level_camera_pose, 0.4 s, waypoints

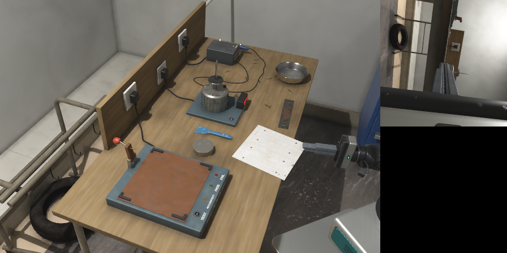R 438 965 1022, -98 0 19, 0 -100 0, 1. Camera 966, 0 65 76, 100 -1 0
R610741505402500519500400500001

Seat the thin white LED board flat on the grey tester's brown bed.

R609741486421500562500400500000
